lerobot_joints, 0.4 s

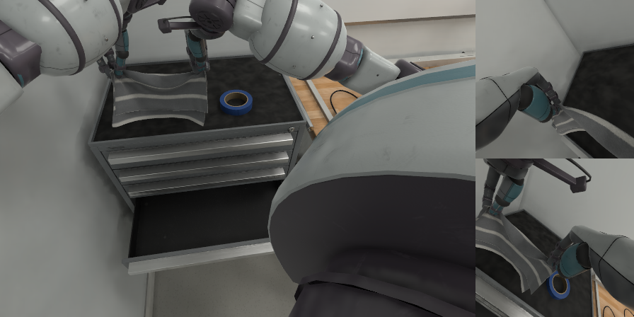R joints 22 68 4 128 39 -96 61, 562 -507 1151, 9 -6 -99, 80 -59 11, 0, tips 21 63 148, 34 65 154, 5 64 152. L joints 101 -20 -87 53 47 -93 75, 747 -367 1145, 1 17 -99, -99 -11 -3, 0, tips 22 -53 151, 31 -71 155, 6 -67 153. Torso joints 543. Camera 108 -62 1517, 38 -52 -77, -80 -60 0
{"right_j1.pos": 21.9, "right_j2.pos": 67.6, "right_j3.pos": 4.2, "right_j4.pos": 127.6, "right_j5.pos": 38.9, "right_j6.pos": -96.2, "right_j7.pos": 61.3, "right_grip.pos": 0, "right_thumb_x.pos": 21.1, "right_thumb_y.pos": 62.7, "right_thumb_z.pos": 148.0, "right_index_x.pos": 33.6, "right_index_y.pos": 65.4, "right_index_z.pos": 154.0, "right_middle_x.pos": 5.1, "right_middle_y.pos": 63.7, "right_middle_z.pos": 152.1, "left_j1.pos": 101.4, "left_j2.pos": -19.8, "left_j3.pos": -86.6, "left_j4.pos": 53.3, "left_j5.pos": 46.9, "left_j6.pos": -92.5, "left_j7.pos": 74.5, "left_grip.pos": 0, "left_thumb_x.pos": 22.0, "left_thumb_y.pos": -53.2, "left_thumb_z.pos": 150.9, "left_index_x.pos": 30.7, "left_index_y.pos": -71.1, "left_index_z.pos": 154.5, "left_middle_x.pos": 6.4, "left_middle_y.pos": -67.0, "left_middle_z.pos": 153.4, "t1.pos": 542.9}

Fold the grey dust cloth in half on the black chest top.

{"right_j1.pos": 24.3, "right_j2.pos": 66.9, "right_j3.pos": 1.0, "right_j4.pos": 130.6, "right_j5.pos": 36.7, "right_j6.pos": -102.1, "right_j7.pos": 66.5, "right_grip.pos": 0, "right_thumb_x.pos": 26.1, "right_thumb_y.pos": 84.0, "right_thumb_z.pos": 136.2, "right_index_x.pos": 28.3, "right_index_y.pos": 43.6, "right_index_z.pos": 143.1, "right_middle_x.pos": 6.3, "right_middle_y.pos": 56.9, "right_middle_z.pos": 148.2, "left_j1.pos": 101.3, "left_j2.pos": -19.8, "left_j3.pos": -86.9, "left_j4.pos": 53.7, "left_j5.pos": 46.9, "left_j6.pos": -93.0, "left_j7.pos": 74.1, "left_grip.pos": 0, "left_thumb_x.pos": 23.4, "left_thumb_y.pos": -63.7, "left_thumb_z.pos": 146.7, "left_index_x.pos": 29.7, "left_index_y.pos": -59.8, "left_index_z.pos": 150.4, "left_middle_x.pos": 6.6, "left_middle_y.pos": -64.1, "left_middle_z.pos": 152.1, "t1.pos": 542.9}
